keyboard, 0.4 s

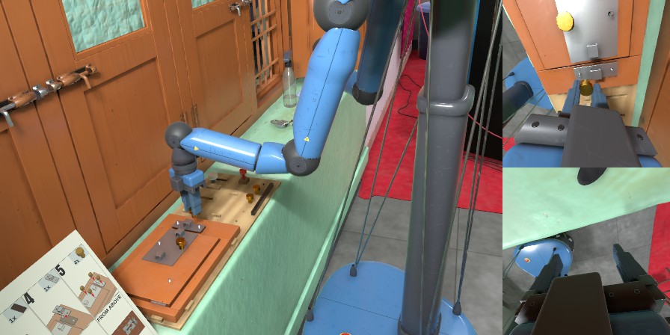R 234 658 1740, 0 100 0, 47 0 88, 94. L -228 687 1078, 1 100 0, -73 1 68, 24. Base. Camera 791, -4 47 88, 100 9 0

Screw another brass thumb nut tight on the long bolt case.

L> a66 f2 s51 q42 x24
